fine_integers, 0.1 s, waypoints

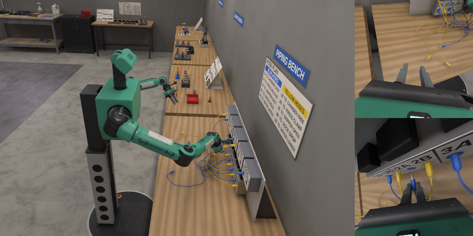R 722 102 68, 43 42 -80, -1 -89 -47, 13. L 382 554 217, 56 -27 -79, -44 -90 0, 33. Base. Camera 387 -1402 1184, 1 87 -50, 100 1 3
72244,10212,6772,-26031,1594,-5824,1285,38172,55388,21700,27642,-6319,9561,3261,0,0,0

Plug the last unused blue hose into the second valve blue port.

72817,10151,6723,-26031,1596,-5822,0,38144,55298,21760,27642,-6320,9563,3261,-16,-3,-4
